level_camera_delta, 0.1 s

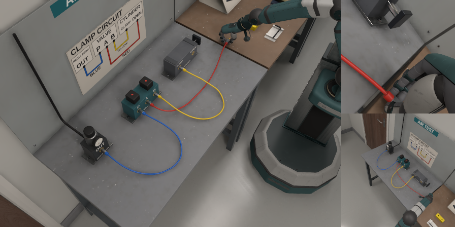R 279 1222 1205, 3 100 8, -90 -1 43, 10, tips 15 34 124, 20 59 126, 4 60 125. Base. Camera 1238, -1 85 53, 100 1 0

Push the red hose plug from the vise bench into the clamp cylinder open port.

R501484500500498497490t503520492i499484494m500494498 B500500500
